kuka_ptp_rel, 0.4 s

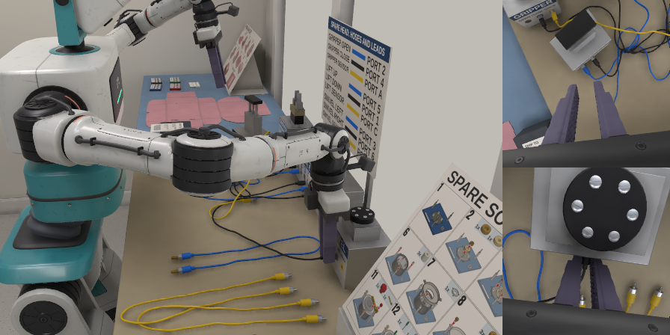R joints 92 39 -101 78 91 -78 39, 565 -252 889, 7 -1 -100, 0 -100 1, 12. L joints 108 75 -78 114 101 -104 28, 403 349 1098, 20 -4 -98, -24 -97 0, 23. Torso joints 365. Base. Camera 270 -1066 1497, 14 89 -43, 99 -15 1

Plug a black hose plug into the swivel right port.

R: PTP_REL {A1 0.27, A2 0.60, A3 0.22, A4 1.39, A5 0.91, A6 -1.70, A7 0.61}
R: GRIP(0.3)
L: PTP_REL {A1 0.15, A2 0.36, A3 0.14, A4 0.42, A5 0.16, A6 -0.08, A7 0.10}
SET_base({forward 0.4, left 0.0, turn_left 0.02})
